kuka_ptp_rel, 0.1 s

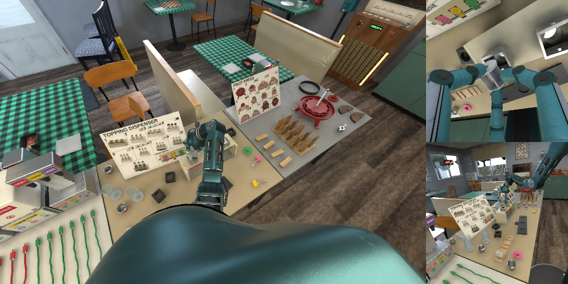R joints 29 27 76 48 -87 122, 538 -127 200, 4 22 -97, -79 -59 -17, 29, tips 0 -27 152, 13 7 148, -24 14 152. Torso joints 839. Base. Head -25 55. Camera 96 -31 923, 52 -24 -82, -42 -91 0

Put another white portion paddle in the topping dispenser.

PTP_REL {A1 0.01, A2 0.11, A3 -0.31, A4 0.01, A5 0.13, A6 -0.15}
GRIP(15.5)
SET_middle({middle_x -1.0, middle_y 1.0, middle_z 0.0})
